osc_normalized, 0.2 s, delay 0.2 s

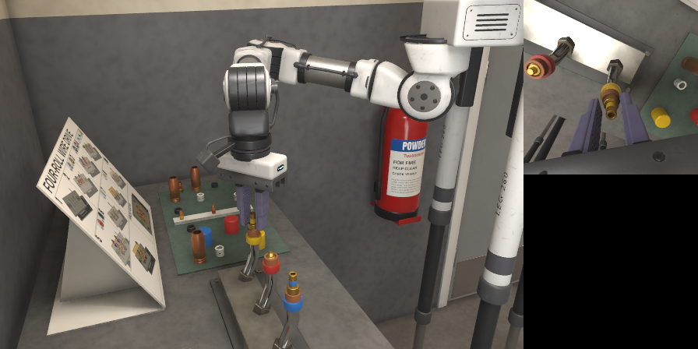R 588 238 150, 0 0 -100, 85 -53 0, 23. Base. Camera 534 868 494, 5 -92 -38, -100 -5 -3

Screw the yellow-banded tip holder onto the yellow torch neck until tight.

[-0.001, 0.001, -0.004, 0.001, 0.000, 0.661, 0.58, 0.000, 0.000, 0.000]
